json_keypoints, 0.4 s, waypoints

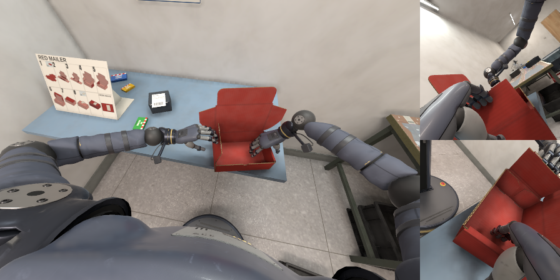R 506 -156 825, 4 -13 -99, -29 95 -13, 96, tips 15 -12 123, 21 106 124, 4 107 125, -12 107 121, -28 104 102. L 426 99 920, 21 -71 -67, -19 64 -74, 63, tips 15 -7 124, 21 -85 126, 4 -86 125, -13 -87 122, -28 -88 109. Base. Camera 119 17 1407, 56 14 -82, 24 -97 0
{"right": {"points": [500.7, -141.1, 943.7, 522.6, -211.1, 832.5, 489.0, -101.2, 817.1], "thumb": [15.4, -12.0, 123.0], "index": [20.9, 105.6, 124.3], "middle": [4.0, 106.7, 125.0], "ring": [-12.4, 106.6, 121.5], "little": [-28.4, 104.1, 102.4]}, "left": {"points": [400.0, 184.1, 1000.3, 417.7, 125.8, 888.8, 433.9, 72.1, 950.7], "thumb": [15.2, -7.4, 124.3], "index": [21.0, -85.4, 125.6], "middle": [4.1, -86.4, 125.2], "ring": [-12.6, -86.8, 121.5], "little": [-27.6, -88.4, 109.1]}, "base": [0.0, 0.0, 0.000]}

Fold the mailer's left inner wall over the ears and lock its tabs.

{"right": {"points": [500.4, -139.0, 936.4, 522.3, -211.8, 827.0, 488.6, -102.3, 808.9], "thumb": [15.4, -11.6, 123.0], "index": [21.2, 105.3, 124.4], "middle": [3.0, 110.5, 124.6], "ring": [-12.3, 106.3, 121.4], "little": [-28.5, 104.2, 102.5]}, "left": {"points": [408.3, 158.1, 981.7, 427.5, 95.5, 872.7, 443.5, 44.1, 937.7], "thumb": [15.3, -7.8, 124.2], "index": [20.3, -87.4, 124.7], "middle": [4.1, -86.8, 125.2], "ring": [-12.6, -86.6, 121.5]}, "base": [0.0, -0.1, 0.000]}
